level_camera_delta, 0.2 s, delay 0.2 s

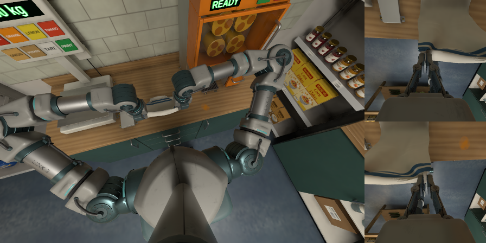R -5 543 290, -5 99 14, 96 1 26, 8. L -186 545 238, -3 99 14, 96 -1 27, 2. Base. Head -16 69. Camera 808, 0 93 36, 100 0 0

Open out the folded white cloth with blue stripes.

R502408473510500502499 L502407473510500504498
